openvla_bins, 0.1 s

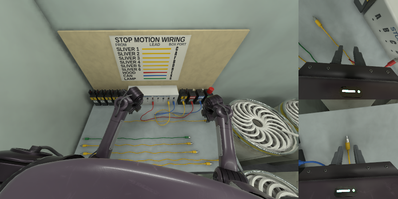R 408 137 704, 27 60 76, 0 78 -62, 28. L -109 74 676, -19 46 87, 66 -59 46, 28. Base. Head 10 52. Camera 680, 0 -61 -79

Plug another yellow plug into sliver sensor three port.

128 128 128 128 128 128 65 120 133 129 128 119 118 65 128 128 128 128 128
